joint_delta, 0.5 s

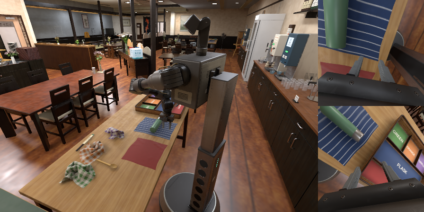R joints 77 40 -123 139 -54 -67 100, 373 -228 187, 48 14 -86, 85 -30 43, 62. L joints 70 -5 -123 114 -69 -31 139, 262 37 94, 0 0 -100, -94 -34 0, 45. Torso joints 915. Base. Camera -397 908 841, 58 -68 -45, -76 -65 0

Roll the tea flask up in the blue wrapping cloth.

R500412483449453625441489 L484491491496498486510505 B500500500
